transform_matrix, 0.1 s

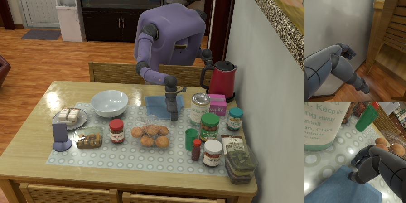R 677 -525 784, -11 8 -99, 77 -63 -13, 23, tips 17 21 106, 26 59 106, 7 59 106. L 418 82 665, 1 -54 -84, -92 -32 20, 83, tips 17 11 104, 26 -92 107, 7 -92 107. Camera 1559 -1418 1794, -62 52 -59, 64 77 0
right matrix: 0.631 0.768 -0.110 0.677 0.776 -0.626 0.078 -0.525 -0.009 -0.135 -0.991 0.784; gripper: 0.023; thumb: 0.017 0.021 0.106; index: 0.026 0.059 0.106; middle: 0.007 0.059 0.106
left matrix: 0.381 -0.924 0.007 0.418 -0.775 -0.324 -0.543 0.082 0.504 0.202 -0.840 0.665; gripper: 0.083; thumb: 0.017 0.011 0.104; index: 0.026 -0.092 0.107; middle: 0.007 -0.092 0.107

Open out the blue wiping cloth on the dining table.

right matrix: 0.631 0.768 -0.110 0.678 0.776 -0.626 0.078 -0.525 -0.009 -0.135 -0.991 0.782
